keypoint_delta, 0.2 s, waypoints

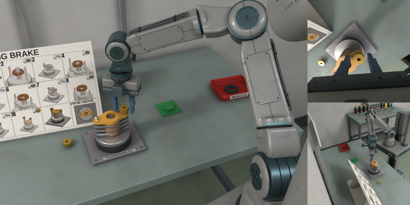R -102 669 837, 0 100 0, 97 0 -23, 44. Camera 1657, -1 61 79, 100 1 0

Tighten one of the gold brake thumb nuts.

R500500500501500466498500534
